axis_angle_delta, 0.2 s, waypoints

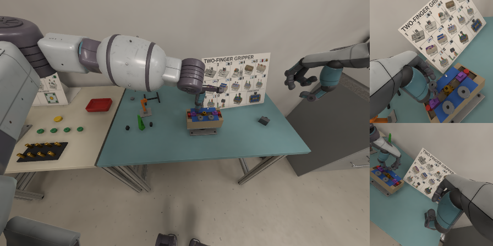R 614 -297 301, 0 0 -100, 90 43 0, 13, tips 24 34 133, 26 82 135, 9 54 93. L 673 33 135, 1 -2 -100, -100 3 -1, 27, tips 21 -34 153, 34 -82 155, 9 -81 155. Base. Head 11 51. Camera 201 14 563, 62 12 -77, 18 -98 0

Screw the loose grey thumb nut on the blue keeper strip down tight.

right position: 0.0 0.0 -0.1; gripper: 1.4; thumb: 0.0 0.0 0.0; index: -0.1 0.1 0.0; middle: 0.0 0.0 0.0
left position: 0.0 -0.1 -0.2; rotation: 0.05 -0.01 1.00 24.7; gripper: 2.7; thumb: 0.0 0.0 0.0; index: 0.0 0.1 0.0; middle: 0.0 0.0 0.0
